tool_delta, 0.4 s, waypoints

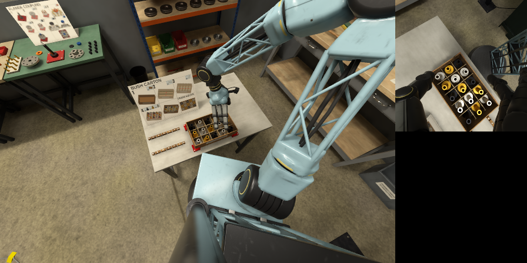R 165 642 432, 43 88 -18, -29 -5 -95, 122, tips 0 -73 176, 30 124 157, 0 72 179, -30 116 164. Base. Head 13 65. Camera 887, 0 90 43, 100 0 0

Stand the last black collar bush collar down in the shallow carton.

R482505473503501495530t500482500i500500500m500519500r500505495 B500500500
